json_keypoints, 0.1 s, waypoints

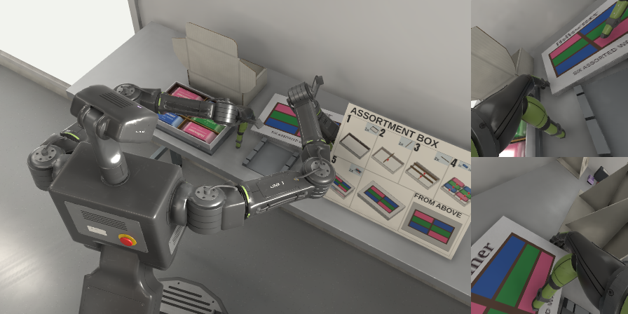R 554 -422 22, 13 10 -99, -18 -98 -12, 96, tips 13 -31 114, 22 106 123, 5 101 125, -12 102 120, -28 104 102. L 520 -161 20, 5 0 -100, -100 8 -5, 96, tips 15 12 123, 25 -103 125, 6 -107 125, -10 -41 66, -22 -39 59. Base. Camera -622 -559 1329, 60 23 -76, 32 -95 -3
{"right": {"points": [537.8, -433.6, 140.8, 564.5, -365.5, 29.4, 543.2, -478.7, 15.5], "thumb": [13.0, -30.6, 114.0], "index": [22.4, 106.0, 122.8], "middle": [5.2, 101.3, 125.1], "ring": [-12.0, 101.5, 120.3], "little": [-28.1, 104.4, 102.2]}, "left": {"points": [514.7, -160.4, 139.7, 462.5, -156.3, 17.1, 578.0, -165.0, 22.5], "thumb": [14.7, 12.4, 122.9], "index": [24.8, -103.0, 125.3], "middle": [6.0, -106.8, 125.4], "ring": [-10.2, -40.6, 65.8], "little": [-21.6, -38.7, 59.4]}, "base": [0.0, 0.0, 0.000]}

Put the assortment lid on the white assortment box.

{"right": {"points": [539.5, -430.9, 140.5, 566.1, -361.7, 29.8, 545.2, -474.8, 14.8], "thumb": [12.9, -31.3, 113.6], "index": [21.5, 98.1, 124.8], "middle": [1.7, 82.6, 124.6], "ring": [-13.1, 85.9, 122.4]}, "left": {"points": [513.1, -164.6, 139.4, 460.5, -159.7, 17.0, 575.8, -171.1, 22.0], "thumb": [14.7, 12.6, 123.5], "index": [31.6, -105.0, 124.6], "middle": [6.1, -106.9, 125.4], "ring": [-10.2, -40.7, 65.4], "little": [-21.3, -38.6, 59.4]}, "base": [0.0, 0.2, 0.000]}
